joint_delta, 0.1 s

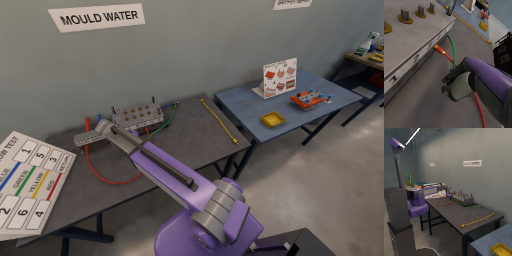R joints -17 86 155 -28 -95 121, 678 96 71, 15 11 -98, -21 -97 -14, 5, tips 15 37 122, 23 58 122, 7 57 123, -9 32 78, -18 32 70. Torso joints 710. Base. Camera 20 125 808, 53 -40 -75, -60 -80 0

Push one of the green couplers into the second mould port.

R503494507500505503500t500500500i500500500m500500500r500500499l501500501
